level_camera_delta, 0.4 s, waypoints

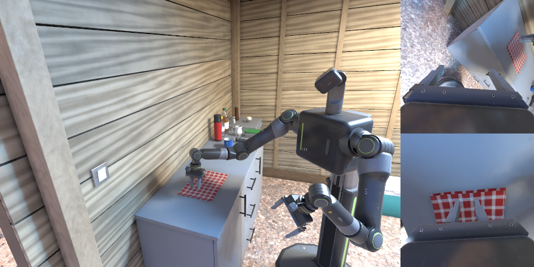R -76 769 1186, -7 98 -16, -92 0 40, 34. L 294 670 754, -49 80 34, -24 -50 84, 110. Camera 830, -2 34 94, 100 6 0

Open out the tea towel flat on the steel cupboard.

R495543496500500500500 L500500500500500500500
